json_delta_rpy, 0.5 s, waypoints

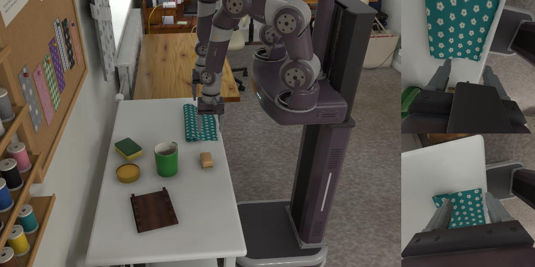R 321 -217 60, -2 0 -100, -100 0 2, 70. L 317 32 58, 1 0 -100, -100 2 -1, 70. Base. Camera 435 1219 833, -6 -83 -56, -100 7 -1

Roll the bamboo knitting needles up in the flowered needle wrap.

{"right": {"position": {"x": 62.1, "y": -2.7, "z": -7.4}, "rotation": {"roll": 0.0, "pitch": -0.1, "yaw": 0.0}}, "left": {"position": {"x": 63.1, "y": 2.3, "z": -6.4}}, "base": {"forward": -0.1, "left": 0.0, "turn_left": 0.0}}
